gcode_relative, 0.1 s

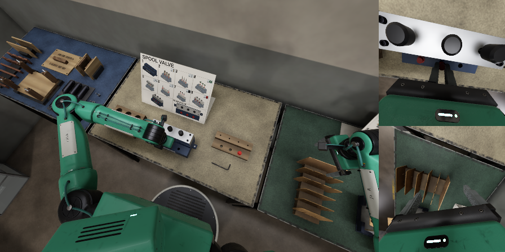R 502 -518 232, 0 0 -100, 92 39 0, 110. L 417 136 90, 15 -2 -99, -9 -100 0, 15. Base. Camera 209 -113 942, 36 18 -92, 31 -95 -7

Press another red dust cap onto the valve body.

T1 G91 G1 X0.0 Y0.0 Z0.0 A0.0 B0.0 C0.0 S110.0
T2 G91 G1 X0.0 Y0.0 Z0.0 A0.0 B0.0 C0.0 S0.0
